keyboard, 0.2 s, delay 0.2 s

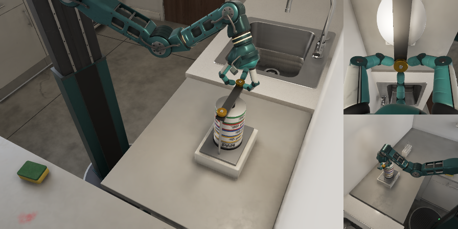R 187 662 792, -1 100 0, -53 -1 85, 34, tips 0 -25 137, 22 13 136, -22 13 136. Base. Camera 932, -5 71 71, 100 7 0

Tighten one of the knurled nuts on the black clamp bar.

> s1 e3 x10 thumb 0 5 0 index -3 -2 0 middle 3 -2 0
